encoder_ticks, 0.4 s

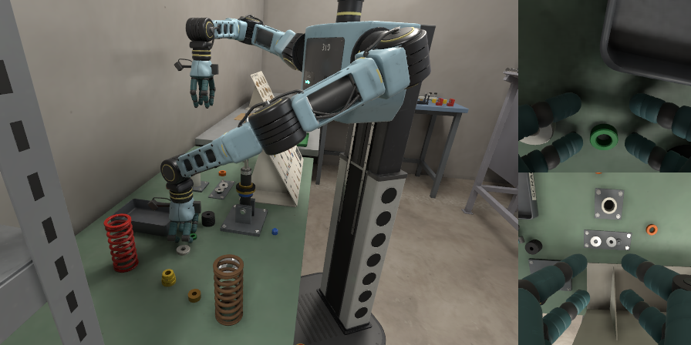R joints 129 67 -122 122 -75 86 -15, 399 -265 329, 0 1 -100, -43 -90 -1, 28, tips 19 -22 131, 19 22 131, -19 22 131, -19 -22 131. L joints 64 0 -104 45 -99 62 -58, 502 24 -4, -2 0 -100, -31 -95 0, 33, tips 19 25 109, 19 -24 109, -19 -25 110, -19 24 109. Torso joints 746. Base. Camera 522 731 511, -29 -87 -40, -95 30 3
3516,2813,658,3433,1189,3028,1879,28,19,-22,131,19,22,131,-19,22,131,-19,-22,131,2771,2051,862,2555,917,2757,1383,33,19,25,109,19,-24,109,-19,-25,110,-19,24,109,746,0,0,2048

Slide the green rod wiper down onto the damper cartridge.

3516,2813,658,3433,1189,3028,1879,28,19,-22,131,19,22,131,-19,22,131,-19,-22,131,2769,2050,860,2554,915,2754,1385,24,19,20,109,19,-19,109,-19,-21,109,-19,19,109,746,0,0,2048
